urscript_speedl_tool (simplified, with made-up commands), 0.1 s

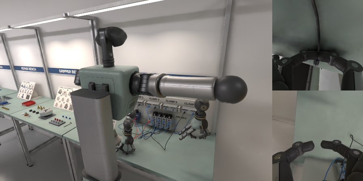R 347 573 768, 1 100 8, -99 0 15, 12, tips 0 -16 129, 23 102 129, 0 14 131, -23 103 129. L -109 795 914, -10 96 -24, 99 6 -15, 0, tips 0 8 126, 23 -101 130, 0 -3 127, -23 -91 139. Base. Camera 793, -2 31 95, 100 5 0

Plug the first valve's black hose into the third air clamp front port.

right: speedl(in_tool([0.000, 0.000, 0.000, 0.00, 0.00, 0.00]), a=5)
right: rq_move(232)
right: set_thumb([0.000, 0.000, 0.000])
right: set_index([0.000, 0.000, 0.000])
right: set_middle([0.000, 0.000, 0.000])
right: set_ring([0.000, 0.000, 0.000])
left: speedl(in_tool([-0.003, -0.001, -0.013, 0.00, 0.00, 0.00]), a=5)
left: rq_move(255)
left: set_thumb([0.000, 0.000, 0.000])
left: set_index([0.000, 0.000, 0.000])
left: set_middle([0.000, 0.010, 0.000])
left: set_ring([0.000, 0.023, 0.016])
set_base([0.000, 0.000, 0.00])
